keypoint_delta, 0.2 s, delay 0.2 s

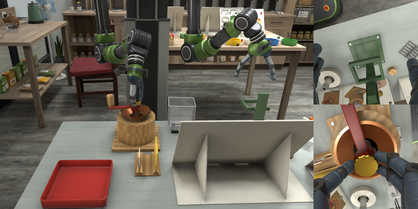R -75 439 957, 0 100 2, 16 -2 99, 27, tips 0 -24 146, 12 21 147, -12 20 147. L 423 366 1081, 0 100 0, 95 0 -30, 126, tips 0 75 145, 12 -74 147, -12 -74 147. Base. Camera 1356, 1 43 90, 100 -1 0

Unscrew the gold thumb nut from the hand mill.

R499500502504499502498500494t500499500i500500500m500500500 L500500500 B500500500
